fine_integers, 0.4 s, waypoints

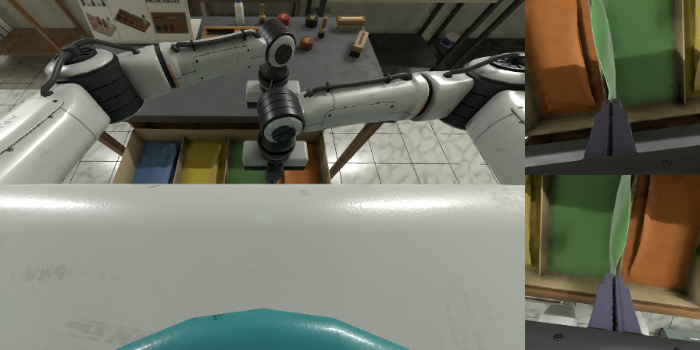R 317 -25 796, 0 0 -100, 0 -100 0, 3. L 494 -26 795, 0 0 -100, 1 100 0, 2. Base. Head 0 66. Camera 130 0 1257, 41 0 -91, 0 -100 0
31658,-2531,79562,31407,-46,12,251,49390,-2556,79550,114,31413,-37,232,0,0,0,7,11501

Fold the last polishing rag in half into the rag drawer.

31627,-2575,79506,31413,-50,11,461,49390,-2555,79350,119,31408,-44,203,-9,-8,-1,7,11499
